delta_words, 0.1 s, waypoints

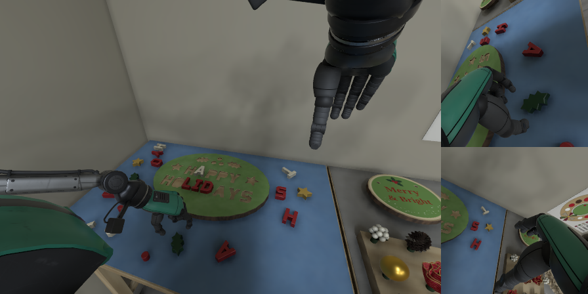R 157 141 271, 0 100 0, 55 0 84, 96, tips 15 -12 123, 21 106 124, 4 106 125, -13 107 122, -28 104 102. L -148 476 318, 0 100 0, -97 0 -23, 36, tips 15 -11 124, 15 -82 125, 7 -43 75, -10 -40 66, -22 -39 60. Base. Head 33 29. Camera 522, -2 55 84, 100 4 0

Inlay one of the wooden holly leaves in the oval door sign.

R right 0 tipaway 0 L down 7 near 10 ccw 1 close 6t500495500i500504500m500500500r500500501l500500500 B500500500
